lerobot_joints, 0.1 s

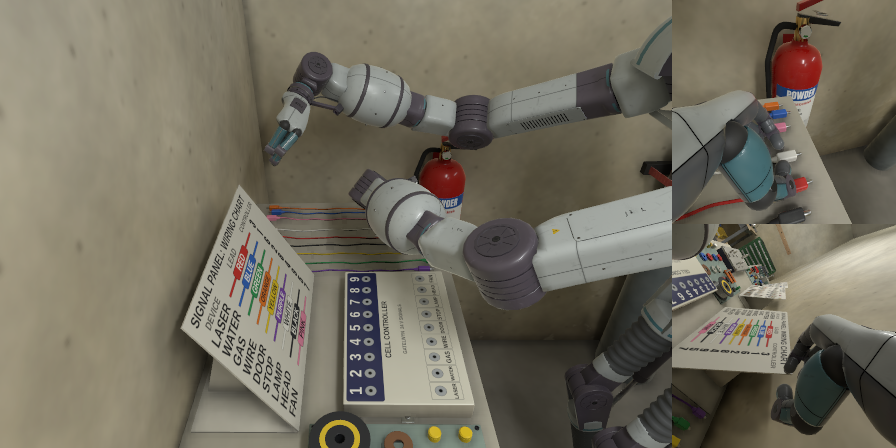R joints 71 31 -26 68 94 -73 -88, 901 -216 276, 53 32 -79, -8 94 33, 8, tips 24 38 133, 26 79 135, 8 54 93. L joints 79 -3 -87 61 109 -64 -25, 535 -336 9, -55 5 -84, -1 100 7, 8, tips 24 -38 134, 26 -78 135, 8 -54 93. Torso joints 530. Base. Camera 703 747 761, 5 -83 -56, -100 -4 -3
{"right_j1.pos": 71.0, "right_j2.pos": 31.1, "right_j3.pos": -25.8, "right_j4.pos": 68.3, "right_j5.pos": 93.9, "right_j6.pos": -72.9, "right_j7.pos": -87.9, "right_grip.pos": 7, "right_thumb_x.pos": 24.5, "right_thumb_y.pos": 37.9, "right_thumb_z.pos": 133.3, "right_index_x.pos": 26.1, "right_index_y.pos": 78.6, "right_index_z.pos": 135.1, "right_middle_x.pos": 8.4, "right_middle_y.pos": 54.2, "right_middle_z.pos": 92.9, "left_j1.pos": 79.2, "left_j2.pos": -3.1, "left_j3.pos": -87.3, "left_j4.pos": 61.0, "left_j5.pos": 108.7, "left_j6.pos": -64.2, "left_j7.pos": -25.1, "left_grip.pos": 6, "left_thumb_x.pos": 23.7, "left_thumb_y.pos": -38.3, "left_thumb_z.pos": 133.7, "left_index_x.pos": 26.1, "left_index_y.pos": -78.3, "left_index_z.pos": 135.2, "left_middle_x.pos": 8.3, "left_middle_y.pos": -54.2, "left_middle_z.pos": 92.9, "t1.pos": 530.3, "forward.pos": 0.0, "left.pos": 0.0, "turn_left.pos": 0.0}

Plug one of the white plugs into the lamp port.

{"right_j1.pos": 71.0, "right_j2.pos": 31.1, "right_j3.pos": -25.8, "right_j4.pos": 68.2, "right_j5.pos": 94.0, "right_j6.pos": -73.0, "right_j7.pos": -88.0, "right_grip.pos": 7, "right_thumb_x.pos": 24.3, "right_thumb_y.pos": 38.1, "right_thumb_z.pos": 133.8, "right_index_x.pos": 26.4, "right_index_y.pos": 79.2, "right_index_z.pos": 135.5, "right_middle_x.pos": 8.4, "right_middle_y.pos": 54.3, "right_middle_z.pos": 93.4, "left_j1.pos": 78.7, "left_j2.pos": -4.2, "left_j3.pos": -87.3, "left_j4.pos": 59.8, "left_j5.pos": 108.2, "left_j6.pos": -63.8, "left_j7.pos": -25.6, "left_grip.pos": 6, "left_thumb_x.pos": 23.6, "left_thumb_y.pos": -38.4, "left_thumb_z.pos": 133.7, "left_index_x.pos": 26.3, "left_index_y.pos": -78.4, "left_index_z.pos": 135.2, "left_middle_x.pos": 8.3, "left_middle_y.pos": -54.5, "left_middle_z.pos": 92.8, "t1.pos": 530.3, "forward.pos": -0.1, "left.pos": -0.1, "turn_left.pos": 0.0}
